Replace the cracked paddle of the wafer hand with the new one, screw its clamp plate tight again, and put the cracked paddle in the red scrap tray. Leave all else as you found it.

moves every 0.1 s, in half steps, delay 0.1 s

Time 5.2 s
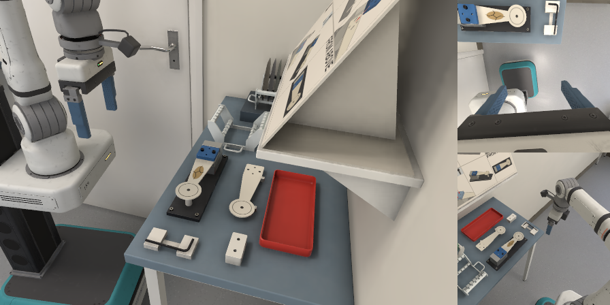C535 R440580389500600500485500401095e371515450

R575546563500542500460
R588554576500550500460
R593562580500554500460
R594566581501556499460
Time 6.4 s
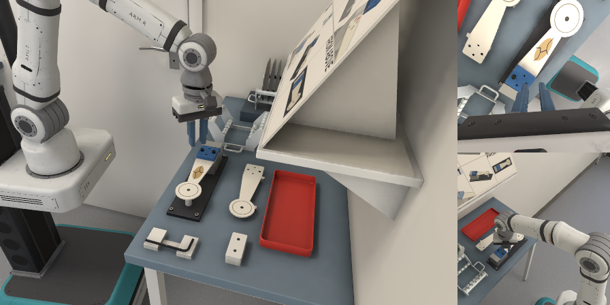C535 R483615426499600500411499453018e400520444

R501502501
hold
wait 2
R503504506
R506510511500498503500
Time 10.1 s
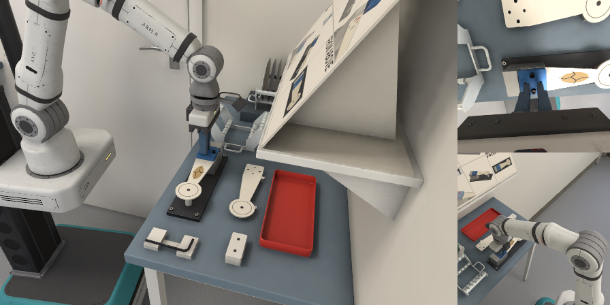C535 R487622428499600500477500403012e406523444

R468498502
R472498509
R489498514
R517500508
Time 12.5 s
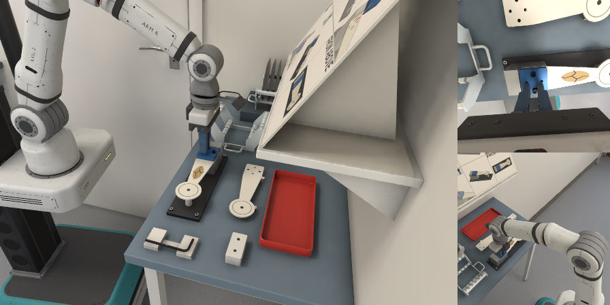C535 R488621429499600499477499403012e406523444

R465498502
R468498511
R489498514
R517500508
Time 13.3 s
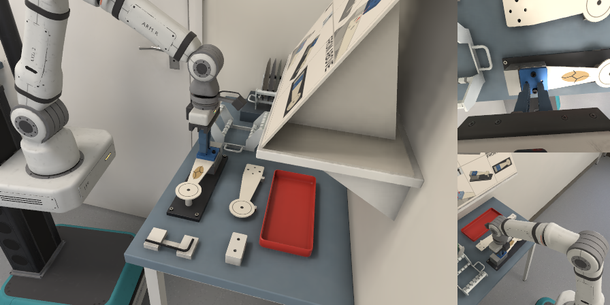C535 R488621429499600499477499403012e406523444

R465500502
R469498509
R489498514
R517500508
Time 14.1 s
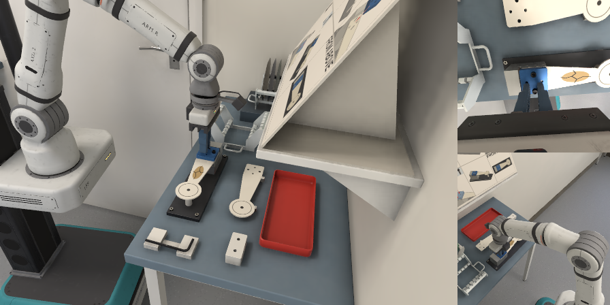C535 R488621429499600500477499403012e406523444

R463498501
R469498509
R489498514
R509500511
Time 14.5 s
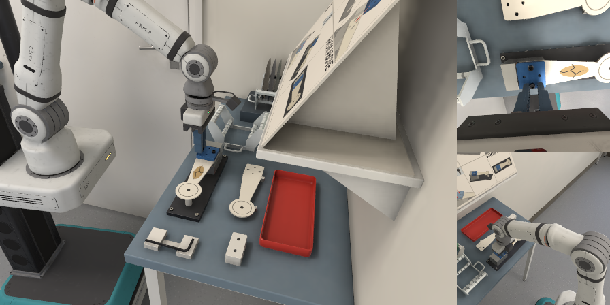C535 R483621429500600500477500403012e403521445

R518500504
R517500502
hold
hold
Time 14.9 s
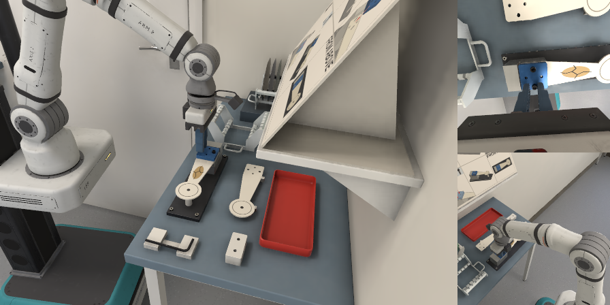C535 R485621430499600499476499403013e404522445

hold
R513500504
R520500499
R517500491
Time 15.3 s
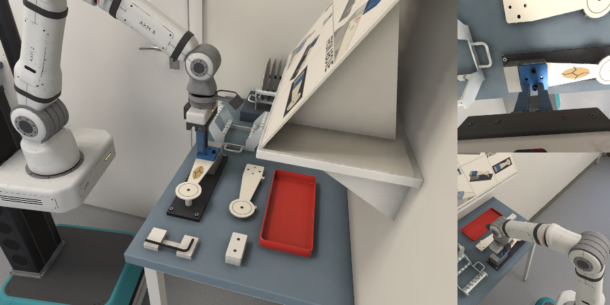C535 R486621430499600499477499403013e405522445

R502500486
R481500491
R465500502
R471500511
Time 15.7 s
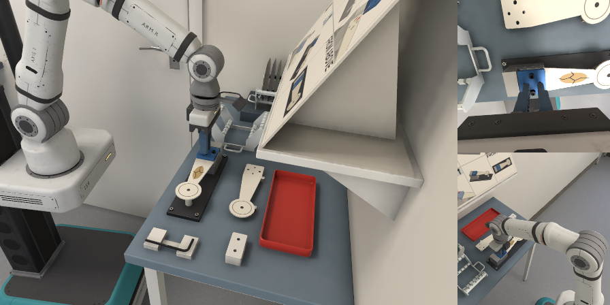C535 R487621428500600500477500403013e406522444

R489498514
R517500508
R535500498
R531500488
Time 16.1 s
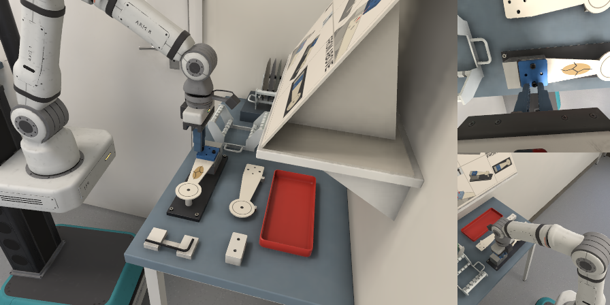C535 R484621430499600500477499403013e403521445

R509502484
R479500491
R465498502
R473498511
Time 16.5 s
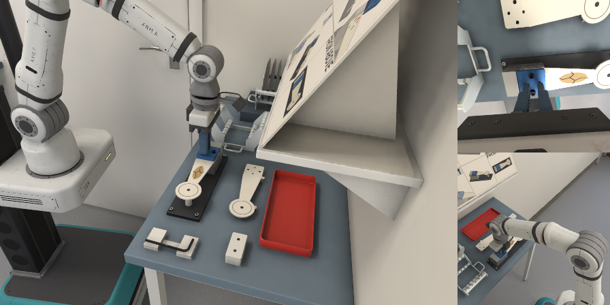C535 R487621428499600500477500403013e406522444

R492498514
R519500509
R535500498
R529500487
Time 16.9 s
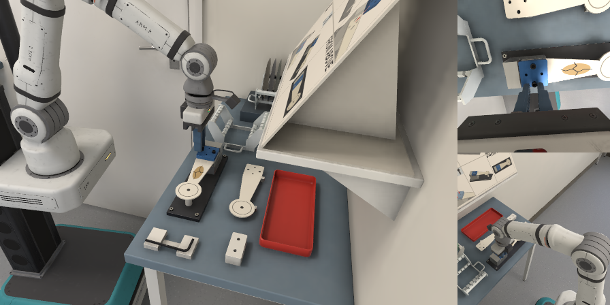C535 R484621430500600500477500403013e403521445

R507500484
R479500491
R465500502
R471500511
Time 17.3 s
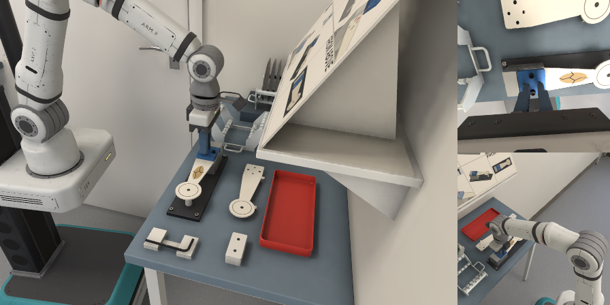C535 R487621428500600500477500403013e405522444

R491498516
R512500511
R520500502
R515500495
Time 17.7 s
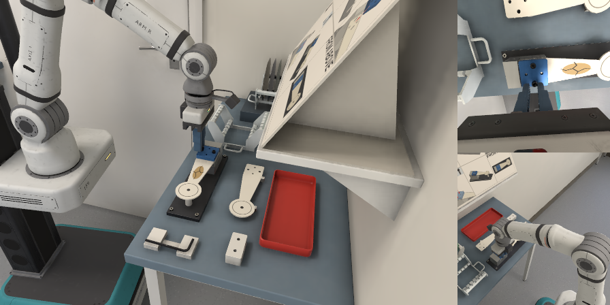C535 R484621430499600500477499403013e403521445

R506500494
R498500496503500500488
hold
hold
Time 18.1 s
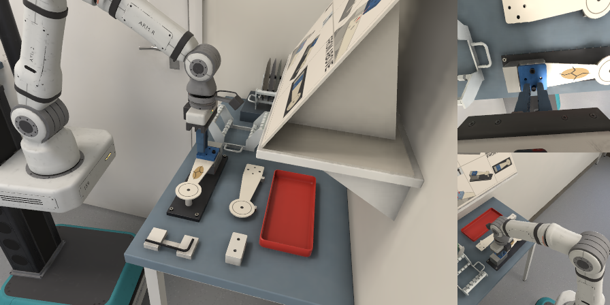C535 R485621429499600500477500403012e404522445

hold
hold
hold
hold
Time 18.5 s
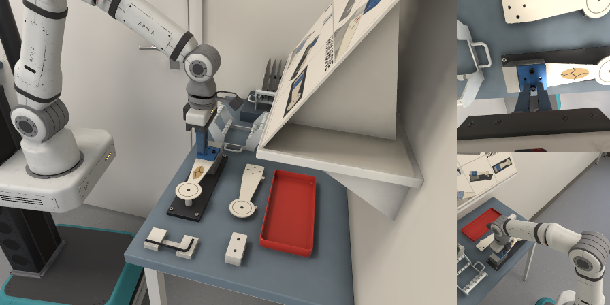C535 R485621429499600501477500403011e405522445

hold
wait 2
R500498500500494500500
R500498500500482500500
R500496500500474500500
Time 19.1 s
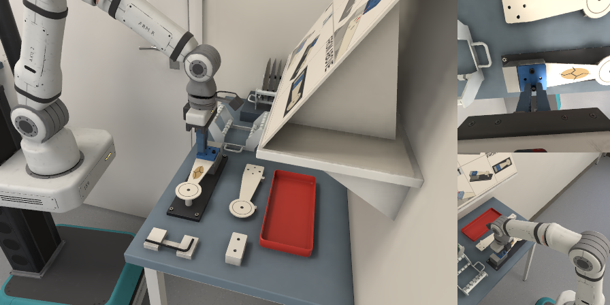C535 R485621429499600501478500402008e405522445

R500496500500472500500
R500496500500478500500
R500498500500488500500
R500500500
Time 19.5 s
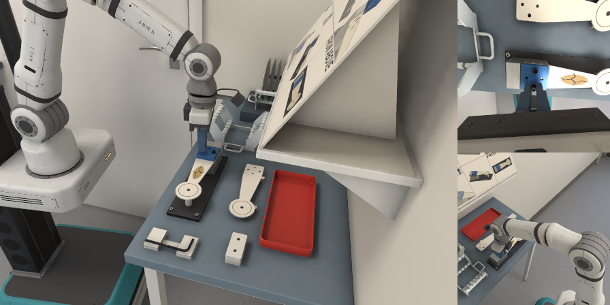C535 R485620429499600500495500400008e404522445

hold
hold
R500500500500500500510
R500500500500500500508
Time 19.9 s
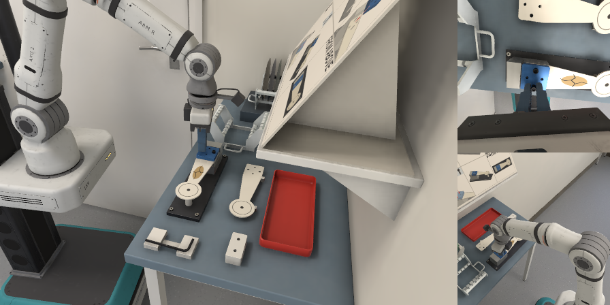C535 R485620429499600500497500400008e404522445

hold
hold
R500496500500508500500
R500490500500520500500
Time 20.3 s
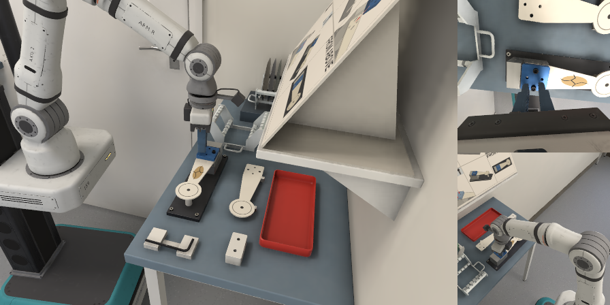C535 R486620429499600500497500400016e404522445

R507486498500538500500
R515488495500556500500
R528492494497568500500
R537498491497574500500
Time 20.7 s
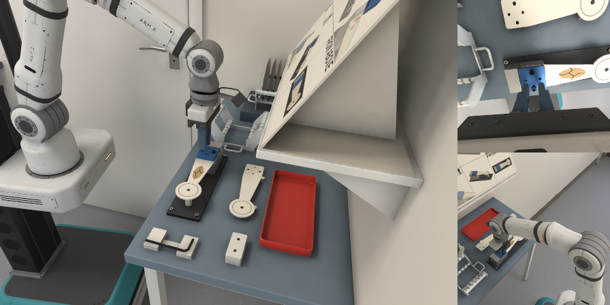C535 R488618428499600501467500406016e405522444

R535504492500578500500
R522516494500582500500
R508518497500572500500
R501514501499554499500
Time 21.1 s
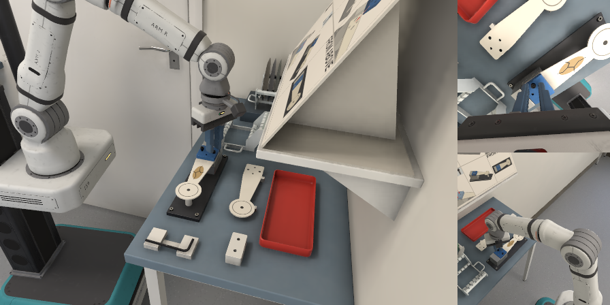C535 R493620427499600500423499436016e410524443

R500508500500534500484
hold
R500502500500504500500
hold
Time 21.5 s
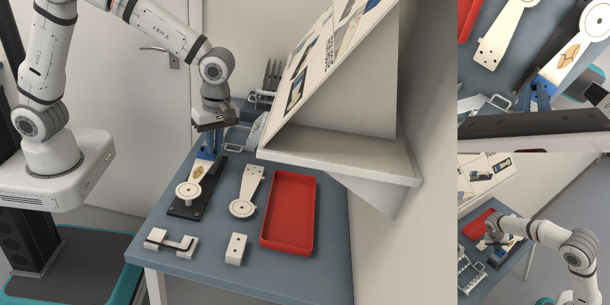C535 R493621427499600500412499453009e412525443

hold
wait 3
R500500500500452500500
R500500500501404499500
R500500500501378499500
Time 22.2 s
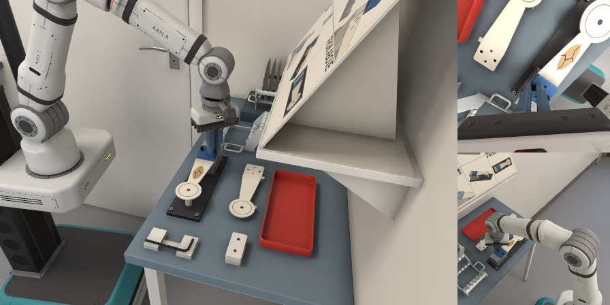C535 R493621427499600500416499445008e411525443

R500500500503386500510
R500500500500426500503
R500500500500468500500
hold
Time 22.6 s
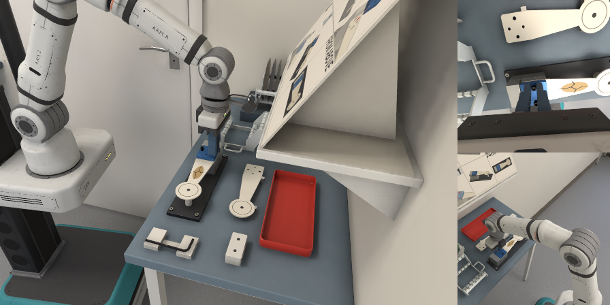C535 R493622427499600500474500403014e411525443

hold
hold
hold
hold
R507500498
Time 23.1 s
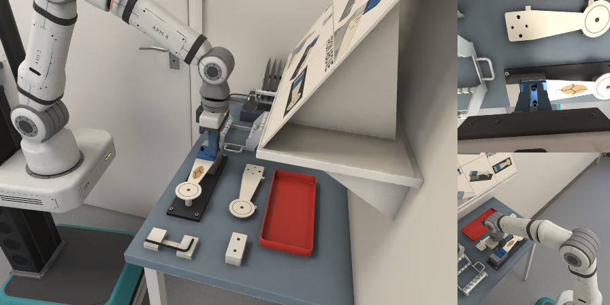C535 R493621427499600500477500403011e411525443

R513500495
R511500491
R501500490
R482498496
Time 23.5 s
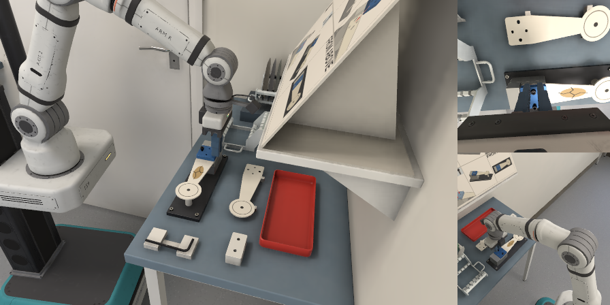C535 R495621426499600500477500403012e413526443

R466498501
R471498511
R489498514
R519500507
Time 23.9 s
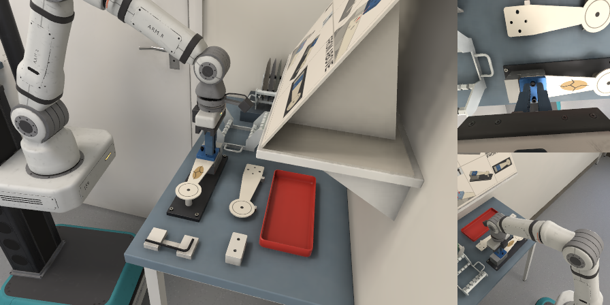C535 R491621428500600501477501403011e409524443

R535502498
R532502489
R509500484
R480500492
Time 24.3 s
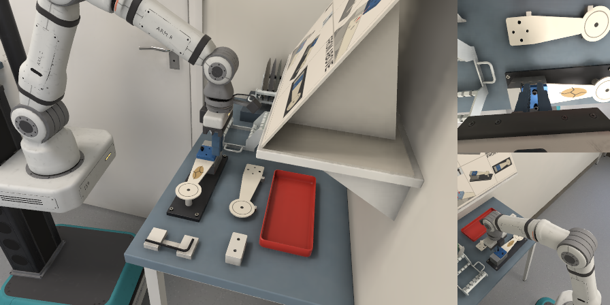C535 R496621427499600500477500403011e413526443

R463498501
R468498511
R489498514
R517500508
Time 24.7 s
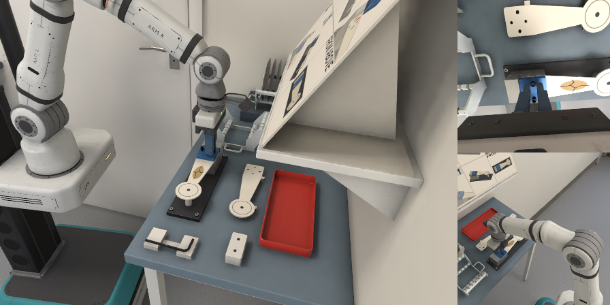C535 R491621428500600501477500403011e409524443

R535502498
R531502488
R511500486
R480500492
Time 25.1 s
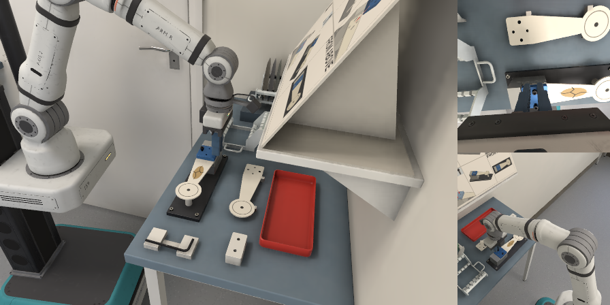C535 R496621427499600500477500403011e413526443

R463498501
R469498509
R489498514
R520500508
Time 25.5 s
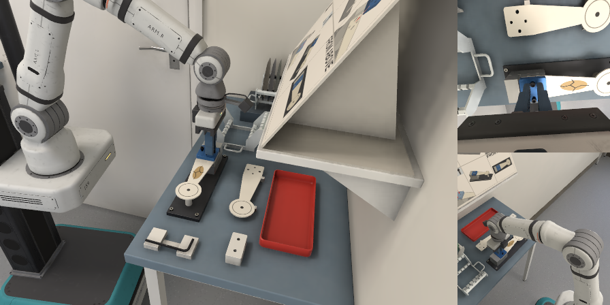C535 R491621427500600501477501403012e409524443

R535500498
R532500489
R509500484
R480500492
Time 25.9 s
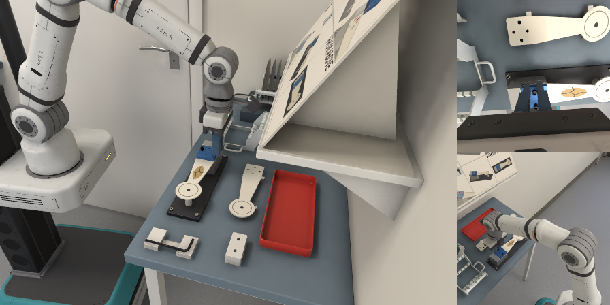C535 R496621427499600500477500403011e413526443

R463498501
R468498511
R489498514
R520500508
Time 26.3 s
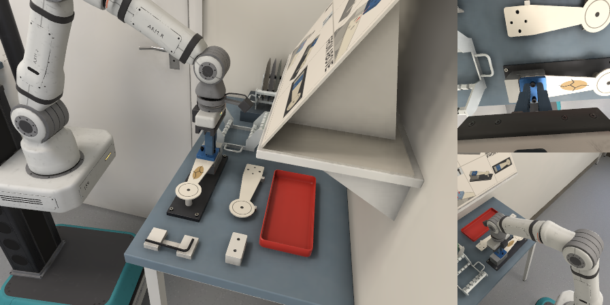C535 R491621428500600501477501403011e409524443

R535500498
R531500488
R508500486
R480500492
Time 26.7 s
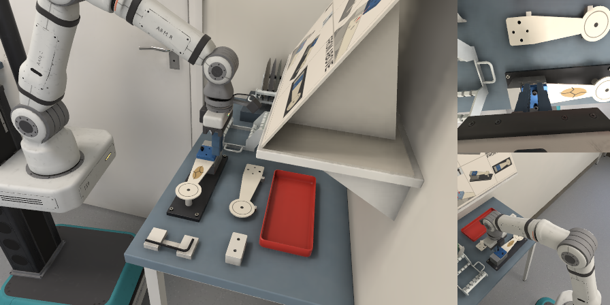C535 R496621427499600500477500403011e413526443

R465500502
R469498509
R489498514
R517500508
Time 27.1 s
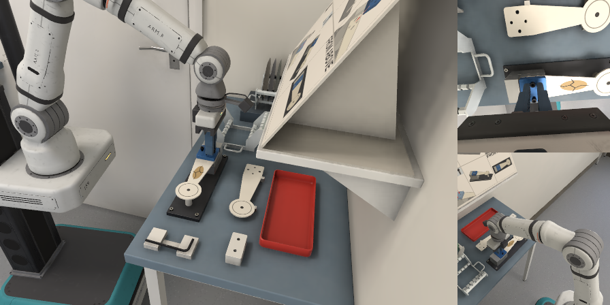C535 R491621428500600500477500403011e409524443

R535502498
R532502489
R511500486
R480498492
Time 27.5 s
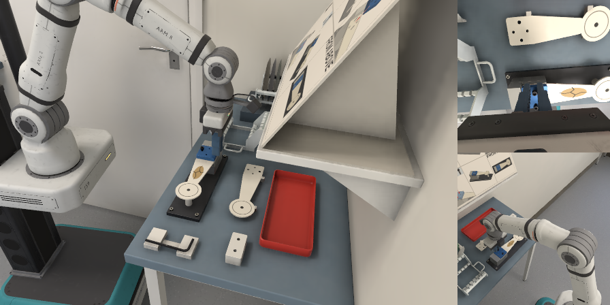C535 R496621427499600500477500403011e413526443

R463498501
R469498509
R489498514
R509500511
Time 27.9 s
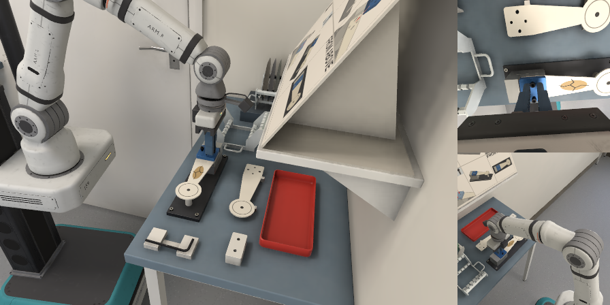C535 R491621427500600501477500403012e409524443

R518500504
R517500502
hold
hold
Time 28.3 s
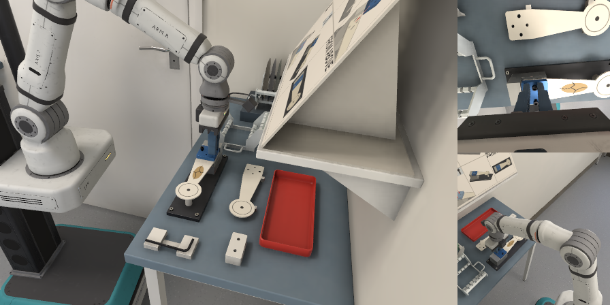C535 R493621428499600500477499403013e411525444

hold
R513500504
R521500501
R518500492
R502500486
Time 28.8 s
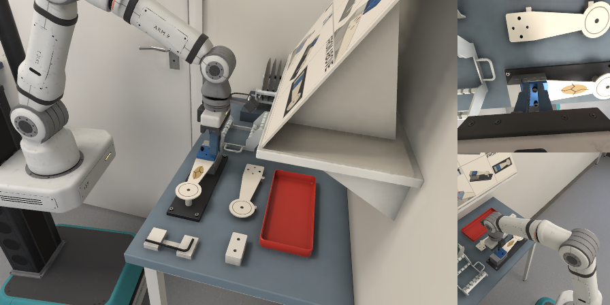C535 R495621427499600500477499403013e413525443

R480500492
R465498502
R468498511
R489498514
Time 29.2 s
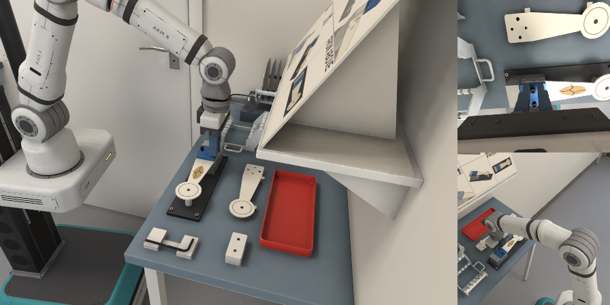C535 R493621427500600501477500403012e411525443

R520500508
R535502498
R531502488
R509500484
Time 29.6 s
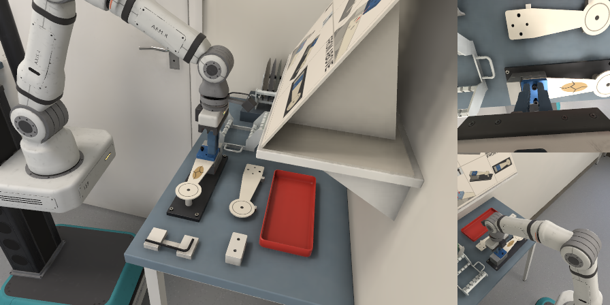C535 R494621428499600500477499403013e412525443

R480498492
R465498502
R471498511
R492498514
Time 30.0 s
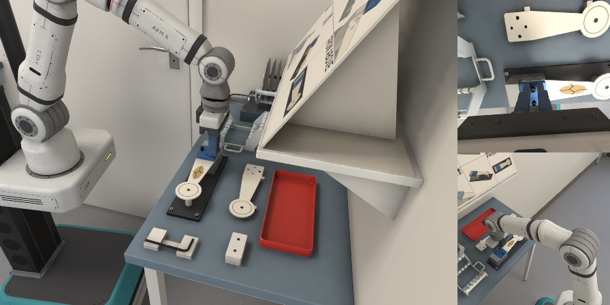C535 R492621427499600501477500403012e410525443

R520500508
R535502498
R529502489
R507500484
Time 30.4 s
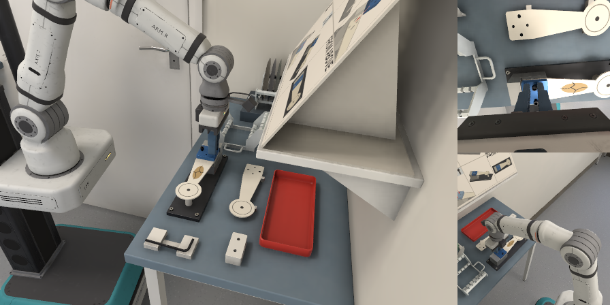C535 R493621428499600500477500403012e412525443

R479498491
R465498502
R471498511
R492498514
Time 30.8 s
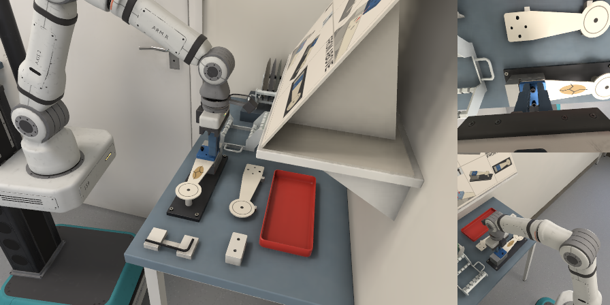C535 R492621427499600501477500403012e410524443

R512500511
R518500504
R514500497
R507500496500500500487
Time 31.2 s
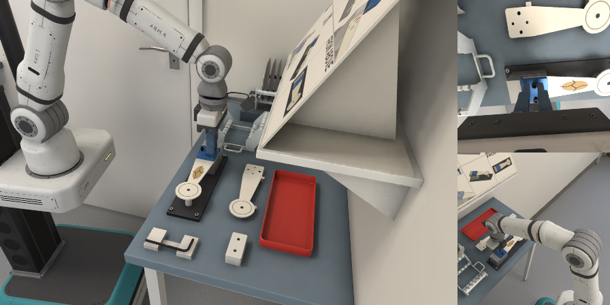C535 R492621428499600500477500403013e410524444

R501500496
R500500497
hold
R500500500500498500500
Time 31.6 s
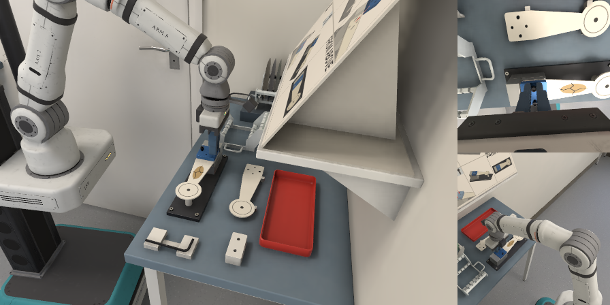C535 R493621427499600500477500403009e411525443

R500498500500488500500
R500498500501478499500
R500496500501474499500
R500496500500474500500
